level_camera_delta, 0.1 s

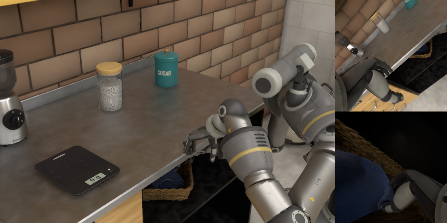R 20 1043 1529, -26 96 13, -85 -29 43, 47, tips 12 10 104, 17 69 105, 4 69 105, -11 69 102, -23 71 92. L 106 631 982, 0 100 0, 75 0 -66, 57, tips 13 -5 104, 17 -75 106, 3 -74 106, -11 -75 102, -24 -77 91. Camera 1093, 0 45 89, 100 -1 0

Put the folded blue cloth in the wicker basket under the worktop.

R503499499499502498501t500500500i500501501m500500500r500500500l500500500 L500500500500500500501t500500500i500500500
